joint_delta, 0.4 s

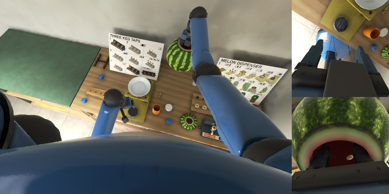R joints -3 53 47 0 -100 -159, 713 -183 326, 0 0 -100, -31 -95 0, 54. L joints -16 -19 135 0 -105 31, 332 142 255, 18 -5 -98, 24 -97 10, 80. Torso joints 839. Base. Camera 93 4 962, 40 4 -92, 9 -100 0

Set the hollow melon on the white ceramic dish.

R441441618500442558506 L500495504500502500500 B500500500
